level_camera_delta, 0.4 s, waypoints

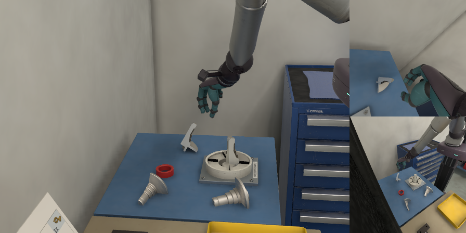R 89 562 1434, -5 99 10, -49 -11 86, 24, tips 15 28 124, 24 66 126, 6 66 125, -10 40 67, -22 39 60. Base. Camera 690, -1 37 93, 100 3 0

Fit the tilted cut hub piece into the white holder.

R491504502518441519500t500500500i500500500m500499499r500500500l500500500
